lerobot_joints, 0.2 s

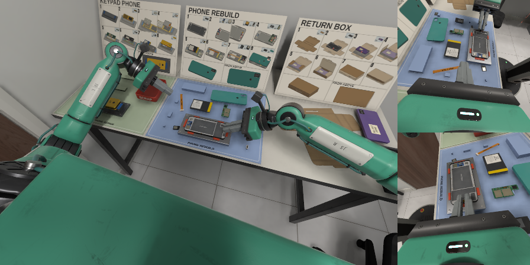R joints 62 34 -79 107 -85 44 -35, 507 55 41, -6 81 -58, 100 7 -1, 6. L joints 25 45 -6 99 -78 93 -59, 557 308 98, 6 -82 -57, -100 -8 0, 0. Torso joints 555. Base. Camera 123 26 533, 54 20 -81, 34 -94 0
{"right_j1.pos": 62.4, "right_j2.pos": 33.9, "right_j3.pos": -78.6, "right_j4.pos": 107.2, "right_j5.pos": -84.9, "right_j6.pos": 43.7, "right_j7.pos": -35.2, "right_grip.pos": 6, "left_j1.pos": 25.2, "left_j2.pos": 45.1, "left_j3.pos": -6.0, "left_j4.pos": 99.1, "left_j5.pos": -78.2, "left_j6.pos": 92.8, "left_j7.pos": -59.4, "left_grip.pos": 0, "t1.pos": 554.7, "forward.pos": 0.0, "left.pos": 0.0, "turn_left.pos": 0.0}

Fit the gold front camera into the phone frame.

{"right_j1.pos": 62.0, "right_j2.pos": 33.5, "right_j3.pos": -78.9, "right_j4.pos": 106.8, "right_j5.pos": -85.4, "right_j6.pos": 43.3, "right_j7.pos": -35.4, "right_grip.pos": 5, "left_j1.pos": 25.2, "left_j2.pos": 45.1, "left_j3.pos": -6.0, "left_j4.pos": 99.1, "left_j5.pos": -78.2, "left_j6.pos": 92.8, "left_j7.pos": -59.4, "left_grip.pos": 0, "t1.pos": 554.7, "forward.pos": 0.0, "left.pos": 0.0, "turn_left.pos": 0.0}
